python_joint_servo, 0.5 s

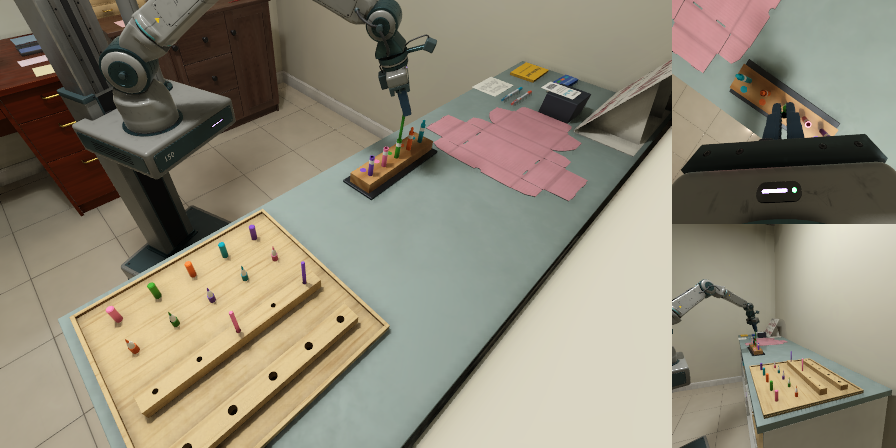R joints -33 47 -20 68 21 46 -12, 726 269 192, 35 14 -93, 37 -93 0, 6. Torso joints 518. Camera 942 -566 657, -30 61 -73, 89 46 2
arm.servo_j([-0.576, 0.827, -0.356, 1.181, 0.365, 0.806, -0.208])
arm.gripper.move(0.006)
torso.move(0.518)

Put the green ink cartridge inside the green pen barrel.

arm.servo_j([-0.577, 0.851, -0.352, 1.210, 0.383, 0.754, -0.223])
arm.gripper.move(0.000)
